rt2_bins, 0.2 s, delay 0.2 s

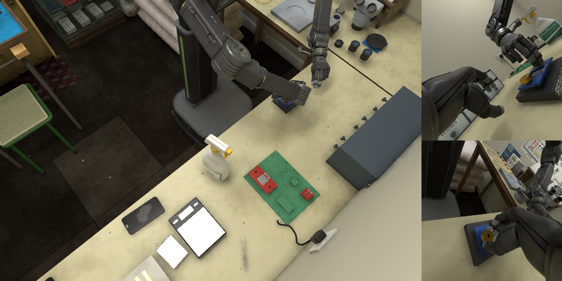R 481 -25 869, 0 0 -100, -59 80 0, 17, tips 11 24 104, 20 56 105, 5 53 105, -8 34 53, -18 33 48. L 516 114 878, 49 -51 -71, -49 51 -71, 38, tips 13 -14 105, 20 -65 105, 5 -64 105, -8 -34 55, -18 -33 50. Base. Camera 783 -713 1903, -32 29 -90, 67 75 0

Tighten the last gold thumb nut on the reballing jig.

0 128 127 128 128 127 71 247 128 128 128 128 128 127 128 128 128 128 128 128 128 128 127 128 128 128 128 128 128 134 128 128 128 128 128 128 128 128 128 128 128 128 128 128 128 128 128 128
